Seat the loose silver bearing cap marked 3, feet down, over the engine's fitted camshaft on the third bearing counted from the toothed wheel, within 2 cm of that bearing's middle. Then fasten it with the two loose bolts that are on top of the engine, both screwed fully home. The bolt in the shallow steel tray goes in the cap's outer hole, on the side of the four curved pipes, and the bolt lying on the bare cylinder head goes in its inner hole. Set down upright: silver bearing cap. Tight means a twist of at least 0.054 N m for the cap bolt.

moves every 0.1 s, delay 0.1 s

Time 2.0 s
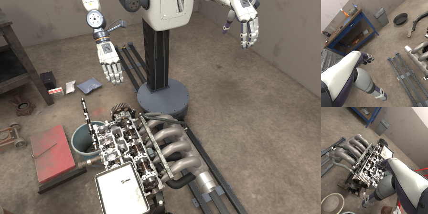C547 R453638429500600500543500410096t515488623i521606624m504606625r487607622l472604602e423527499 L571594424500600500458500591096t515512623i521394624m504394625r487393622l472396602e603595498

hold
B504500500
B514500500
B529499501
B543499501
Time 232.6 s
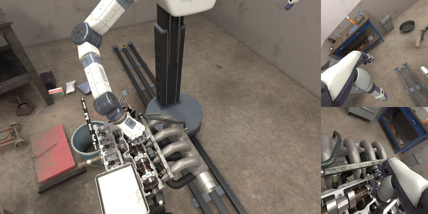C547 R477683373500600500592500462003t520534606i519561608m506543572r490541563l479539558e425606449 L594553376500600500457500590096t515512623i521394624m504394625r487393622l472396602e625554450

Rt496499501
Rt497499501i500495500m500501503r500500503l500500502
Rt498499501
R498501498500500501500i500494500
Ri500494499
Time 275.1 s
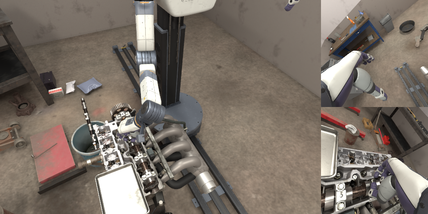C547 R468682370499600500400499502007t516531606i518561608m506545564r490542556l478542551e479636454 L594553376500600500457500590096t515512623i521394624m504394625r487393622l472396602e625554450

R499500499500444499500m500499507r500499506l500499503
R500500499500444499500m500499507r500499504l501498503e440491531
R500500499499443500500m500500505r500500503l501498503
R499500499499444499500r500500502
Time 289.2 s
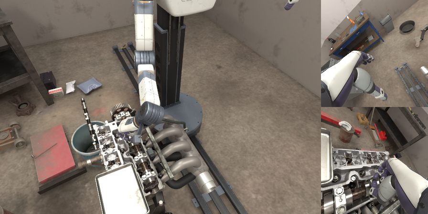C547 R468682370500600500408500539000t516536606i519556608m507545563r489543556l478542551e486632443 L594553376500600500457500590096t515512623i521394624m504394625r487393622l472396602e625554450

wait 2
R501501498t502503498i501496498
Rt499500500i500499500
R501500498500499500500t500498500i500502500
R501500498500496500500t500496502i500504500
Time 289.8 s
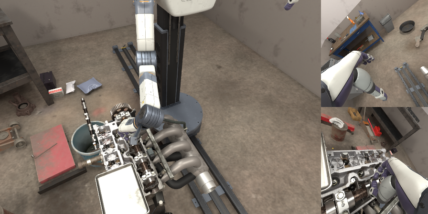C547 R468682370500600500409500541000t516536606i519556608m507545563r489543556l478542551e486632443 L594553376500600500457500590096t515512623i521394624m504394625r487393622l472396602e625554450

R500500499500478500500t500498500
R499499500500458500500t500499500i499503500m500500502r500499501l500499501
R498499501500447500500m500499506r500500503e454510540
R498499500500445500500t501500500m500498507r500499504l501498505
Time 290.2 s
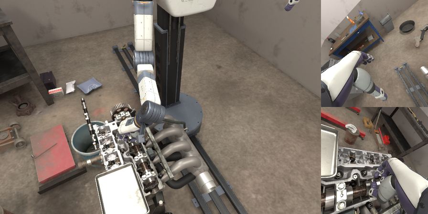C547 R468682370500600500400500502004t516533606i518560608m507545564r490543557l478541551e476635453 L594553376500600500457500590096t515512623i521394624m504394625r487393622l472396602e625554450

R498501500500444500500m499499507r501497505l501499503
R500501499500445499500m499500506r500498506l501499503e440489530
R500500499500445499500l501499504
R500499499499445499500r500501503
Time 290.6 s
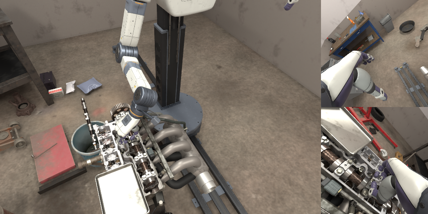C547 R468682369500600501429500430004t517533606i518561608m506543572r490540563l478539555e452632466 L594553376500600500457500590096t515512623i521394624m504394625r487393622l472396602e625554450

R499500499499445499500r500500502l500500503e433462503
R500500498500445499500
R500499498500448499500
R501499498500450498500
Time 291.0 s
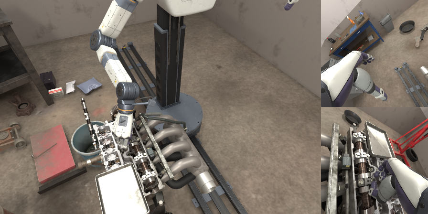C547 R468682369499600501499501400004t517533606i518561608m506543573r490540566l478539559e427614463 L594553376500600500457500590096t515512623i521394624m504394625r487393622l472396602e625554450

R500499499500458498500
R498499498500468499500m500500501
R498500499500474499500
R498499498500476499500
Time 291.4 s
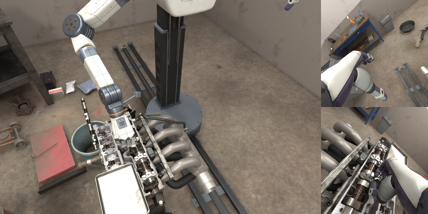C547 R469682369499600501552501415004t517533606i518561608m506543574r490540566l478539559e416593448 L594553376500600500457500590096t515512623i521394624m504394625r487393622l472396602e625554450

R497499497500475500500
R499500498500474500500
R501500499500472499500e511522502
R502500499500471499500
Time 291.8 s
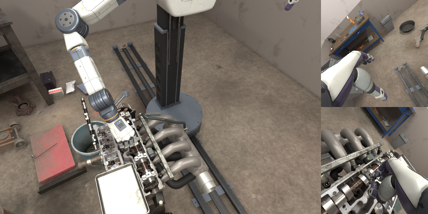C547 R468682368499600500579501439004t517533606i518561608m506543574r490540566l478539559e418594444 L594553376500600500457500590096t515512623i521394624m504394625r487393622l472396602e625554450

R501500500500476499500
hold
R501500501500497500500
hold
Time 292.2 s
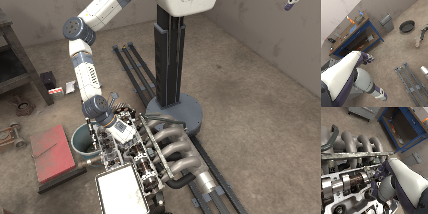C547 R468682368500600500592500462004t517533606i518561608m506543574r490540566l478539559e421598443 L594553376500600500457500590096t515512623i521394624m504394625r487393622l472396602e625554450

hold
Rt500504500i501494500
hold
Rt500504500
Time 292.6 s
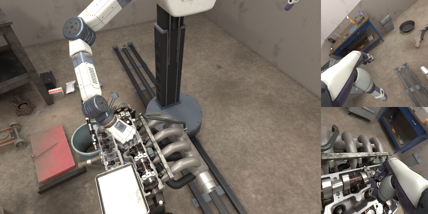C547 R468682368500600500592500462001t517535607i518558609m506543574r490540566l478539559e421598443 L594553376500600500457500590096t515512623i521394624m504394625r487393622l472396602e625554450

R500501501500503500500t500498500i501493499
R500501501500513500500i500496499
R499501501500523501500t501501499i501497498m500501499
R498501501500529501500t501503498i501497497m500500498r500500498l501500498
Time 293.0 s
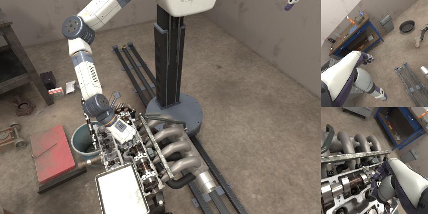C547 R468682368500600500585500447000t517534606i519555609m506543574r490540566l478539559e419596445 L594553376500600500457500590096t515512623i521394624m504394625r487393622l472396602e625554450

R498501501500530500500t501504498i501496497m500500497r500500497e490486505
R500501502500529499500m500500497l501500497e494499512
R501500502499527499500t500504499i500494498m500500497r500500497e500519525
R501500502499527500500t501505498i501494497m500500497r500500497l500501498
